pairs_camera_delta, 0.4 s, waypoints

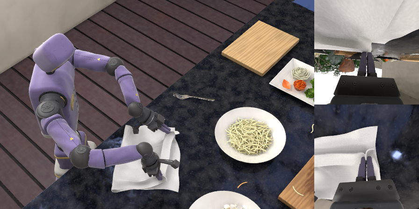R 10 283 1596, 32 65 69, -13 75 -64, 2. L 44 111 1741, 74 51 45, 13 -75 64, 2. Camera 1440, -6 -65 -75

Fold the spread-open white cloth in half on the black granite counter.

R: position x=+13 y=+18 z=+18 rotation rx=-0.1 ry=-0.7 rz=+1.0 grip=-2 | L: position x=+15 y=+17 z=+17 rotation rx=+0.0 ry=+0.2 rz=-0.2 grip=+2
